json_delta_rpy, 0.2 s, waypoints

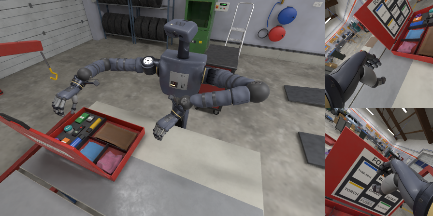R 606 -452 446, 50 -3 -87, 86 -5 50, 40, tips 15 21 124, 21 75 125, 4 77 125, -12 76 122, -27 78 109. L 479 4 318, 14 -11 -98, -77 62 -18, 39, tips 15 -20 124, 21 -74 125, 4 -74 126, -13 -74 122, -27 -77 109. Base. Camera 972 177 982, -70 -24 -67, -33 95 1

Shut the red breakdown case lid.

{"right": {"position": {"x": 13.6, "y": -16.3, "z": 37.5}, "rotation": {"roll": -0.4, "pitch": -4.4, "yaw": 0.0}, "grip": 0.33, "thumb": {"thumb_x": 0.0, "thumb_y": 8.0, "thumb_z": -1.0}, "index": {"index_x": 0.0, "index_y": -4.0, "index_z": 0.0}, "middle": {"middle_x": 0.0, "middle_y": -2.0, "middle_z": 0.0}, "ring": {"ring_x": 0.0, "ring_y": -1.2, "ring_z": 0.0}, "little": {"little_x": 0.0, "little_y": -2.0, "little_z": 0.0}}, "left": {"position": {"x": 0.1, "y": 0.2, "z": 0.0}, "thumb": {"thumb_x": 0.2, "thumb_y": -0.4, "thumb_z": 0.0}, "index": {"index_x": 0.0, "index_y": -0.1, "index_z": 0.0}, "middle": {"middle_x": 0.0, "middle_y": -0.1, "middle_z": 0.0}, "ring": {"ring_x": 0.0, "ring_y": -0.1, "ring_z": 0.0}, "little": {"little_x": 0.0, "little_y": 0.3, "little_z": 0.0}}}
